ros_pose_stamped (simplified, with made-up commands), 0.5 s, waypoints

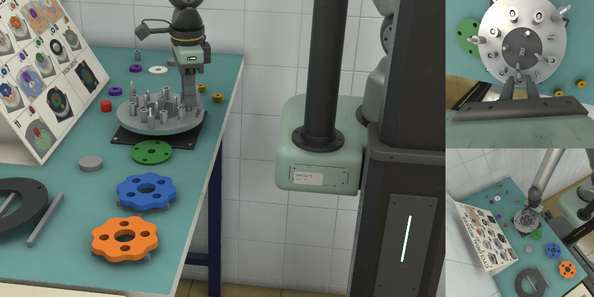R 134 413 69, 0 -1 -100, 94 34 -1, 24. Camera -1028 182 614, 86 12 -49, 14 -99 1
pose: {position: {x: 0.1340, y: 0.4130, z: 0.0689}, orientation: {x: 0.575, y: 0.818, z: -0.003, w: 0.000}}
gripper: {position: 0.0241}

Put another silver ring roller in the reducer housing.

pose: {position: {x: 0.1700, y: 0.4184, z: 0.1190}, orientation: {x: 0.577, y: 0.817, z: -0.002, w: 0.000}}
